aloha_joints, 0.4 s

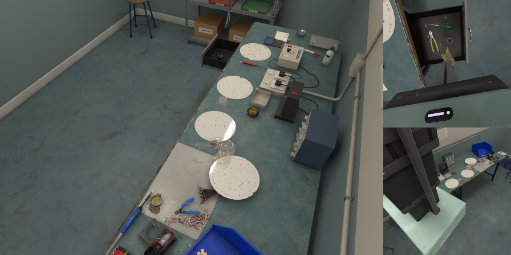R joints 19 4 32 36 83 -40 135, 432 -74 948, 0 0 -100, -99 17 0, 3. Torso joints 415. Base. Camera 518 -2247 1939, -12 64 -76, 98 18 0
[0.333, 0.065, 0.551, 0.628, 1.451, -0.690, 2.361, 0.03, 0.415, 0.000, 0.000, 0.000]

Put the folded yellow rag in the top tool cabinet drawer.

[0.333, 0.066, 0.551, 0.627, 1.451, -0.689, 2.359, 0.00, 0.415, -0.007, 0.032, 0.010]
